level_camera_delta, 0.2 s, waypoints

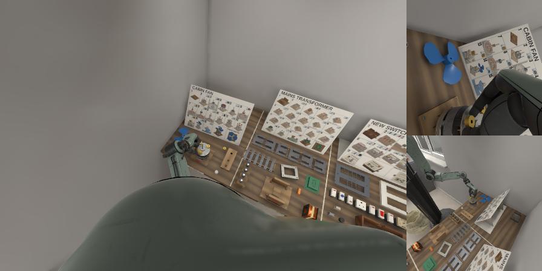R -43 893 477, 44 90 -2, 4 0 100, 10, tips 20 35 149, 21 75 151, 8 53 82, -13 49 73. Base. Head -17 57. Camera 1001, 0 84 54, 100 0 0

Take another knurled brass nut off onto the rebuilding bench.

R500500500500500500507t500495500i499505500m500499504r500500504 B500500500
